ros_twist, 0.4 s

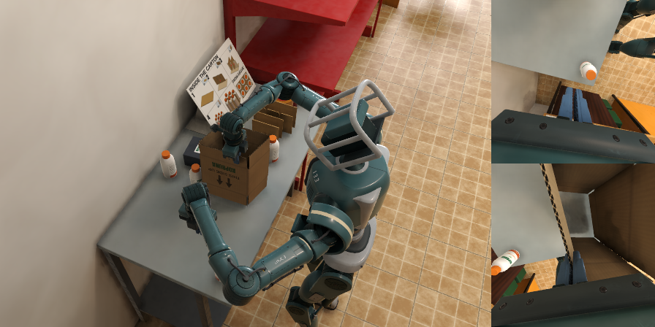R 432 -13 1164, -3 -9 -100, 1 -100 9, 3. L 425 306 1160, 0 0 -100, -100 0 0, 5. Base. Camera -14 929 2432, 25 -58 -78, -92 -39 -1

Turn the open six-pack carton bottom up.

right_twist: {linear: {x: -0.087, y: 0.099, z: -0.014}, angular: {x: -0.02, y: 0.02, z: 0.08}}
right_gripper: {position: 0.000}
left_twist: {linear: {x: 0.000, y: 0.000, z: 0.000}, angular: {x: 0.00, y: 0.00, z: 0.00}}
left_gripper: {position: 0.007}
cmd_vel: {linear: {x: 0.001, y: 0.000}, angular: {z: 0.000}}
